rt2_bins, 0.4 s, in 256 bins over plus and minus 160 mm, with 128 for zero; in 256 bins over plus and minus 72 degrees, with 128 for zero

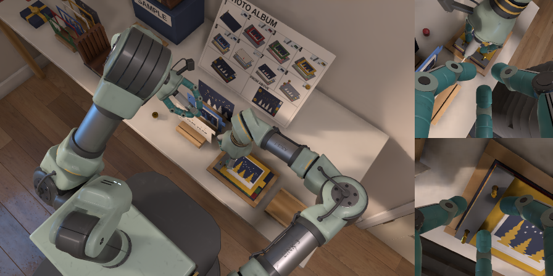R 440 17 851, -1 13 -99, -1 -99 -13, 40, tips 0 -28 147, 24 14 146, -24 14 146. L 408 139 1035, 17 -73 -67, -38 -67 63, 19, tips 0 18 147, 15 -9 147, -15 -9 147. Base. Camera 84 -161 1802, 33 26 -91, 65 -76 2

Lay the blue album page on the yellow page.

0 128 128 139 128 128 128 184 128 128 128 128 128 128 128 128 128 128 128 128 128 128 128 220 128 128 128 128 128 128 128 128 128 128 128 128
